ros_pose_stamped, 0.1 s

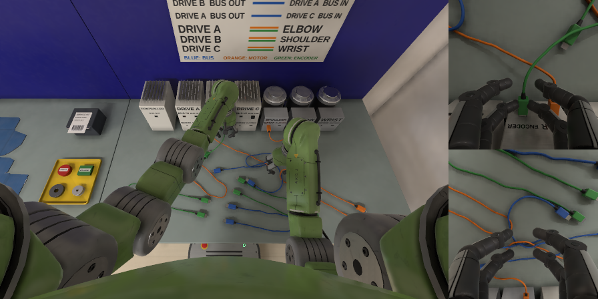R 391 -211 945, 2 0 -100, 0 100 0, 28, tips 18 -22 146, 18 22 146, -18 23 147, -18 -23 147. L 587 -1 894, 0 1 -100, 0 100 1, 33, tips 18 24 147, 18 -24 147, -18 -13 145, -18 13 145. Base. Head 0 62. Camera 97 -1 1648, 47 0 -88, 0 -100 0
right_pose: {position: {x: 0.3911, y: -0.2108, z: 0.9451}, orientation: {x: 0.001, y: 1.000, z: 0.000, w: 0.012}}
right_gripper: {position: 0.0283}
right_thumb: {thumb_x: 0.0183, thumb_y: -0.0223, thumb_z: 0.1463}
right_index: {index_x: 0.0184, index_y: 0.0221, index_z: 0.1463}
right_middle: {middle_x: -0.0184, middle_y: 0.0228, middle_z: 0.1468}
right_ring: {ring_x: -0.0184, ring_y: -0.0228, ring_z: 0.1466}
left_pose: {position: {x: 0.5869, y: -0.0007, z: 0.8942}, orientation: {x: 0.000, y: 1.000, z: 0.003, w: 0.002}}
left_gripper: {position: 0.0326}
left_thumb: {thumb_x: 0.0184, thumb_y: 0.0242, thumb_z: 0.1469}
left_index: {index_x: 0.0184, index_y: -0.0243, index_z: 0.1471}
left_middle: {middle_x: -0.0184, middle_y: -0.0128, middle_z: 0.1454}
left_ring: {ring_x: -0.0184, ring_y: 0.0132, ring_z: 0.1454}
base: {forward: 0.0000, left: 0.0000, turn_left: 0.000}
head: {pan: 0.002, tilt: 1.080}

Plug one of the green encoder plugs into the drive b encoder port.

right_pose: {position: {x: 0.3915, y: -0.2108, z: 0.9450}, orientation: {x: 0.001, y: 1.000, z: 0.000, w: 0.011}}
right_gripper: {position: 0.0284}
right_index: {index_x: 0.0184, index_y: 0.0223, index_z: 0.1462}
right_middle: {middle_x: -0.0184, middle_y: 0.0230, middle_z: 0.1472}
right_ring: {ring_x: -0.0184, ring_y: -0.0228, ring_z: 0.1469}
left_pose: {position: {x: 0.5928, y: -0.0013, z: 0.8956}, orientation: {x: 0.000, y: 1.000, z: 0.002, w: 0.004}}
left_gripper: {position: 0.0324}
left_thumb: {thumb_x: 0.0184, thumb_y: 0.0243, thumb_z: 0.1469}
left_index: {index_x: 0.0184, index_y: -0.0246, index_z: 0.1471}
left_middle: {middle_x: -0.0184, middle_y: 0.0298, middle_z: 0.1158}
left_ring: {ring_x: -0.0184, ring_y: -0.0289, ring_z: 0.1158}
base: {forward: 0.0001, left: 0.0000, turn_left: 0.000}
